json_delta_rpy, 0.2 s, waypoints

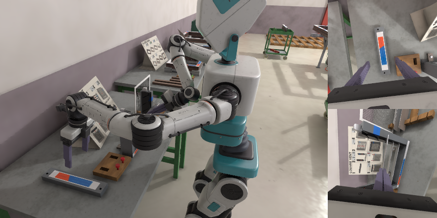R 413 6 194, 82 -1 -58, -58 0 -82, 1. L 580 399 173, 20 0 -98, 0 -100 0, 95. Base. Camera 47 966 772, 26 -84 -47, -95 -30 2

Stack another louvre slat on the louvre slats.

{"right": {"position": {"x": 12.4, "y": -0.1, "z": -7.3}, "grip": 0.00}, "left": {"position": {"x": 0.2, "y": 0.3, "z": 0.2}, "rotation": {"roll": -0.1, "pitch": 0.3, "yaw": 0.5}}, "base": {"forward": 0.1, "left": 0.0, "turn_left": 0.0}}
